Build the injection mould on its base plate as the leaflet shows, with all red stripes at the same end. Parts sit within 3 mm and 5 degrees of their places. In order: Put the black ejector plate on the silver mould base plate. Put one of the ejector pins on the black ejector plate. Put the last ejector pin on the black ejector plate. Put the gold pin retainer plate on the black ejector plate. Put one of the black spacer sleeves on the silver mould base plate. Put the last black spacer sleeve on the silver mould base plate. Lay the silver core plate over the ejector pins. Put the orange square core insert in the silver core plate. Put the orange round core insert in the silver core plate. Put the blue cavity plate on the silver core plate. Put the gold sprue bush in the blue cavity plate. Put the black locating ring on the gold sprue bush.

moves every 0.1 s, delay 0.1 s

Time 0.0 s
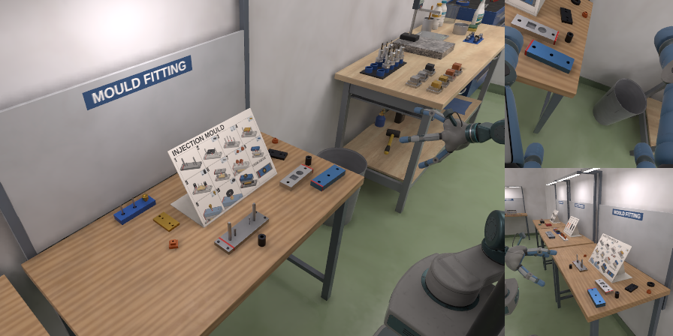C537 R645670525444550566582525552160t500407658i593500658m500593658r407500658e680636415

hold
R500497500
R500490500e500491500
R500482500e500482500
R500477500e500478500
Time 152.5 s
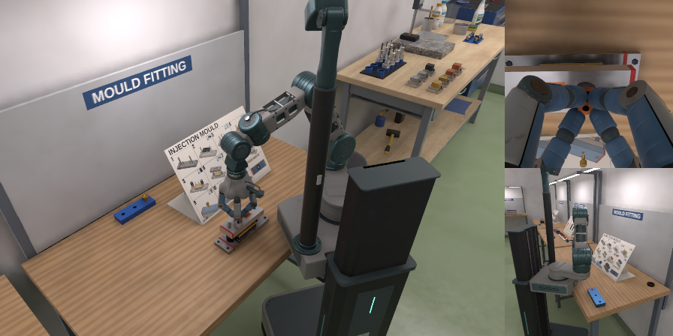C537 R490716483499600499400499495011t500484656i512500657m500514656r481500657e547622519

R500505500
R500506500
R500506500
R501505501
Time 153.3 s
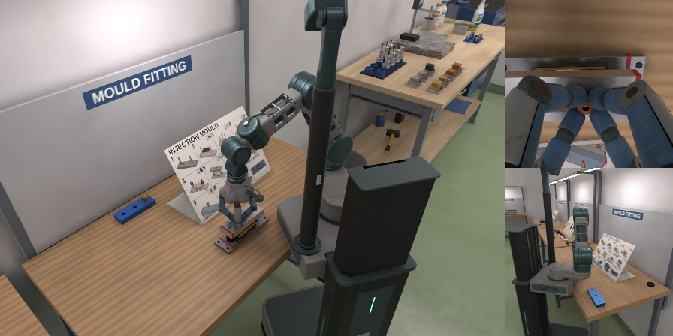C537 R490721483499600499400499495011t500484656i512500657m500514655r481500657e546623518

hold
Rt500507496i487500493m499489494r517500491
Rt500503499i495500498m500496498r507500497
Rt500499500i501500500m500501500r499500500
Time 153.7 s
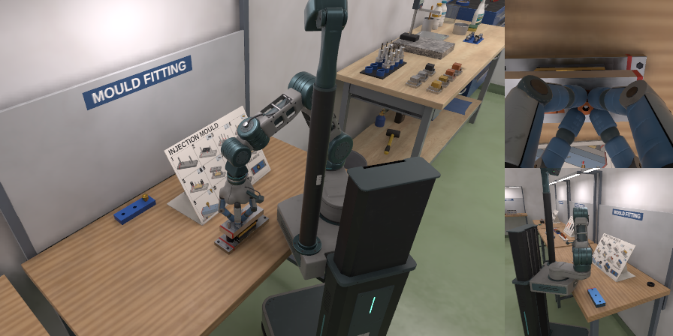C537 R490721483499600499400499495012t500484656i512500657m500515656r481500657e546623518

Rt500497500i503500500m500503500r497500500
Rt500495500i505500500m500505500r495500500
hold
Rt500499500i503500500m500502500
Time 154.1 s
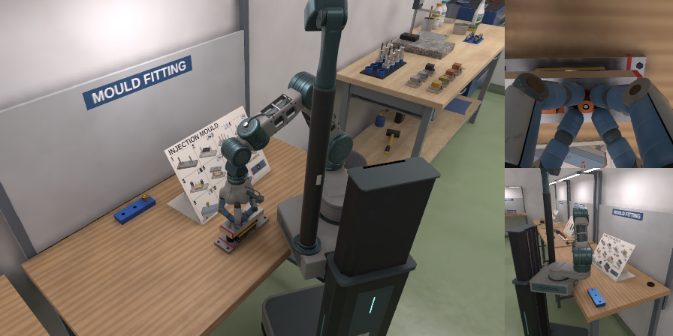C537 R490721483499600499400499495022t500479656i516500657m500520656r477500657e546623518

Ri502500500r497500501
Ri502500500
Ri501500500r497500501
R500499500t500496500i507500500m500504500r493500500
R501490501499500500500t500482501i521500500m500518501r478500500
R503480503498500502500t500471501i532500500m500530501r468500499
R514476514497500505500t500466501i535500500m500535501r469500500
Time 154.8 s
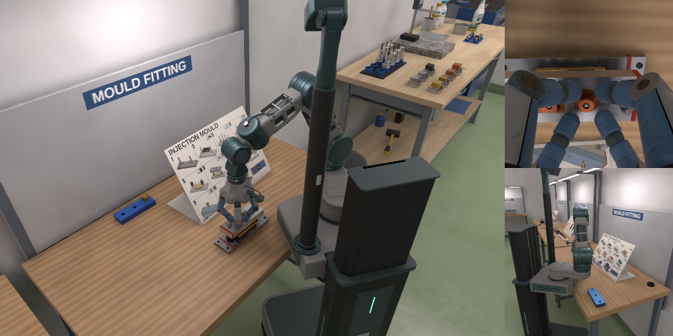C537 R491718483499600498400499495043t500468657i531500658m500530657r463500657e548622520

R525478528497500507500r481500500
R529485541497501508500m500514500r492500500
R527493549498501508500
R523498553501501506500
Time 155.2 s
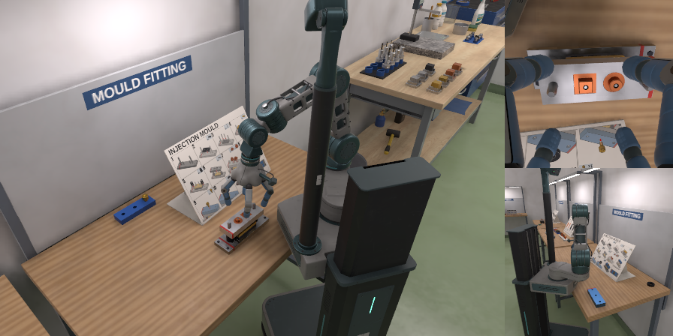C537 R500711497487599494401487496100t500440657i559500657m500559657r440500657e571616530

R521500555503501505500
R523503553504502502500i501500500
R527504551504502500500
R531504548504502498500
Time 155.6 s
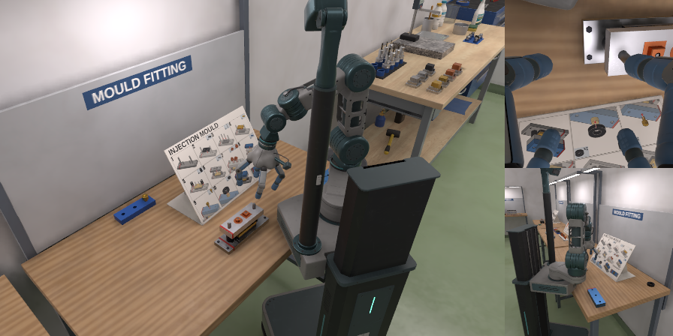C537 R510711520481598497402481497102t500439657i560500657m500560657r439500657e588615533

R536503545505502496500
R541503540504501495500
R545504535503501494500
R549504530502502493500
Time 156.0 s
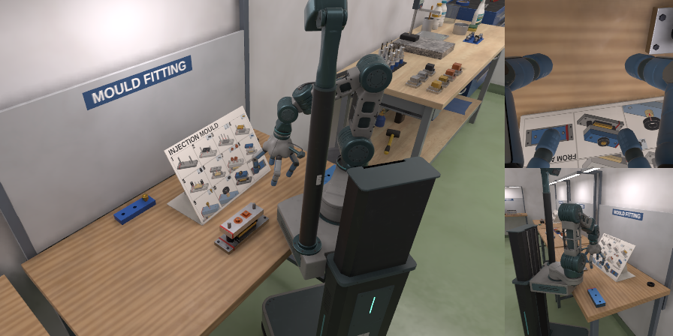C537 R527713539486599502401486497102t500439657i561500657m500560657r439500657e602615530

R552504525501502493500e526500478
R554504520500501494500e524499472
R557504515499501495500e522499471
R556504514500501496500e519499468
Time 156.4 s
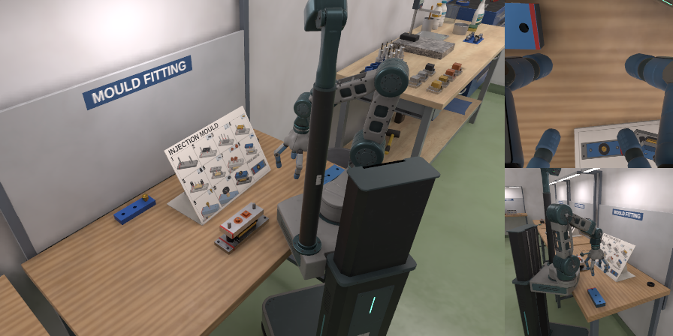C537 R550714549494600503400494499102t500439657i561500657m500560657r439500657e613615519

R555506514501501497500e515499466
R552507515504501500500e510500467
R547510519506501501500e505499471
R535512517507501501500e499499481
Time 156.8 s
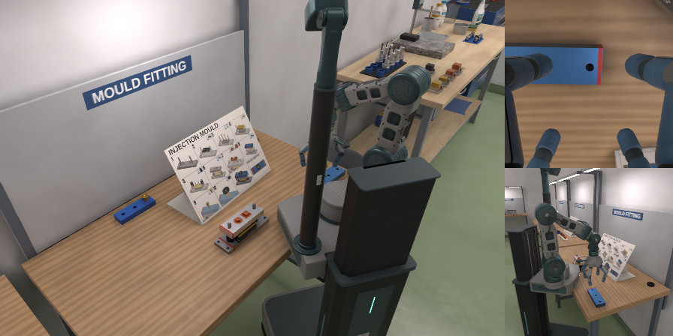C537 R573717556496600506400496500102t500439657i561500657m500560657r439500657e617615505

R522513513506501501500e496500491
R510509508
hold
hold
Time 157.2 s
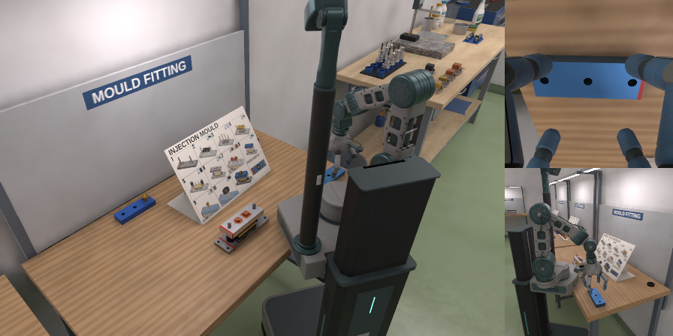C537 R582722561494599512400494501102t500439657i561500657m500560657r439500657e616615503

hold
hold
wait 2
R499500501
hold
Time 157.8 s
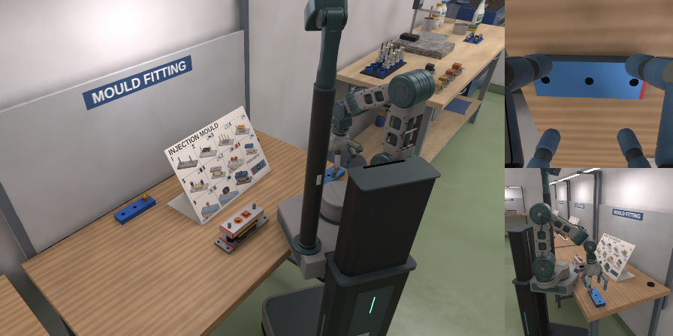C537 R582722561495599512400495501102t500439657i561500657m500560657r439500657e616615503

hold
hold
R500508502497500499500
R499517504494501498500
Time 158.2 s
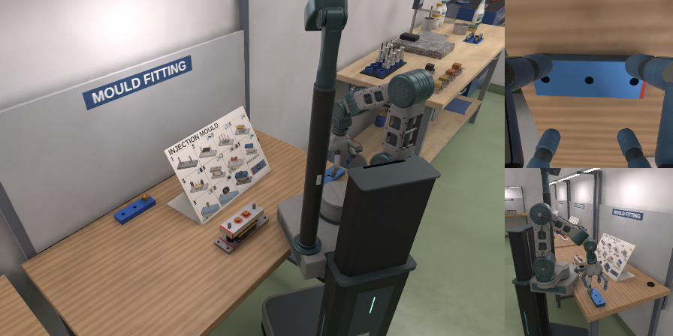C537 R582722561495599512400495501102t500439657i561500657m500560657r439500657e615615505

R498525505492501497500
R499528503492500496500
R500525501
R500520501i499500500m500499500r501500500
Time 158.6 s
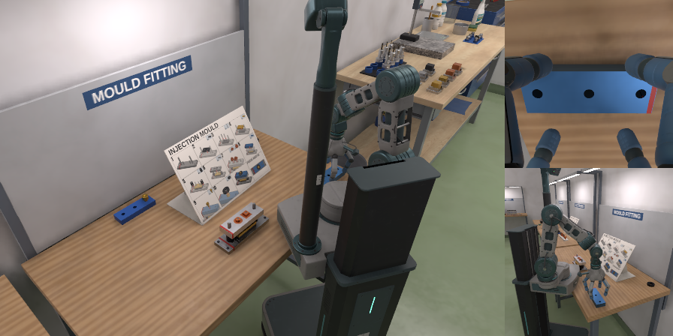C537 R581733562500600501400500502102t500439657i561500657m500560657r439500657e608617519

R500513499500500500500t500505500i492500500m500492500r508500500
R500508500t500503500i497500500m500498500r503500500
R500504500t500508499i489500499m500489499r511500499
Rt500499500i502500500m500502500r498500500
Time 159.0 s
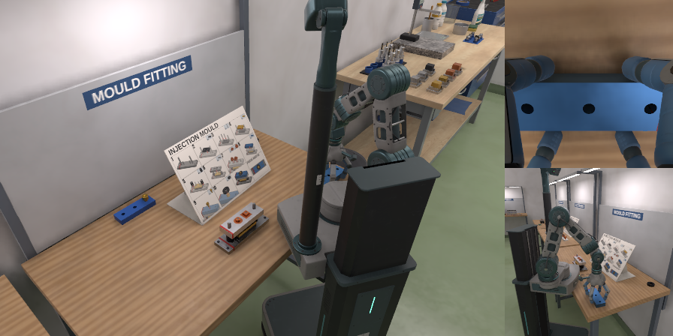C537 R581738562500600500400500502095t500443657i556500657m500556657r444500657e606618522

Rt500498500i503500500m500503500
Rt500505500i500500501m500500501r500500501
Rt500505500i499500500m500499500r500500501
Rt500505500i499500500m500499500
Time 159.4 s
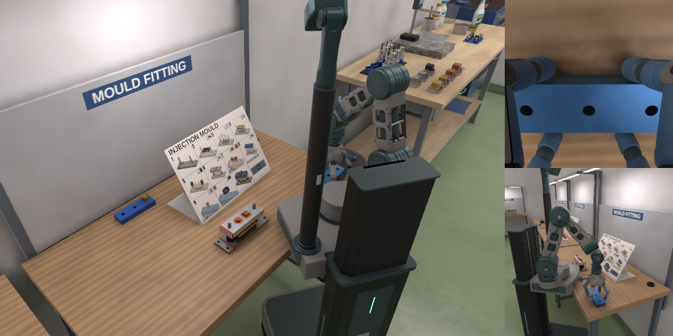C537 R581738562500600500400500502090t500446657i555500658m500556658r444500658e606618522

Rt500500501i499500500m500499500r501500500
Rt500512498i481500497m500481497r519500496
Rt500523494i464500490m500463490r537500490
Rt500531489i455500482m500454482r546500482
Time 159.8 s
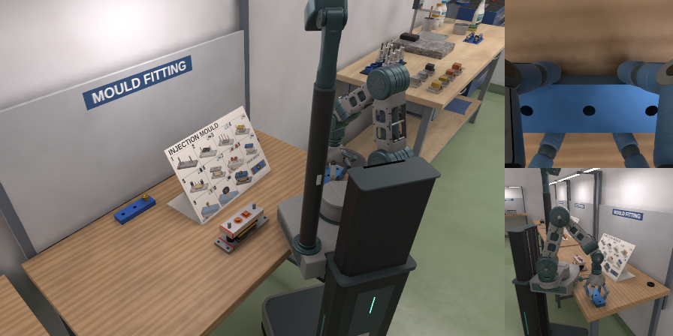C537 R581738562500600500400500502080t500451657i549500657m500550657r449500657e606618522

Ri457500483r544500483
hold
Rt500528491
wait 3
R500499500
R500498500
hold
hold
R500487500
R498474498
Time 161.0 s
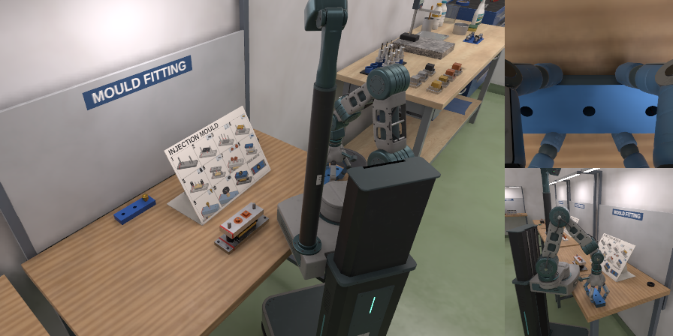C537 R581738562500600500400500502079t500452656i549500657m500550657r450500657e607618521

R493461494
R485452490500499500500
R472453486
R460461483e504499491
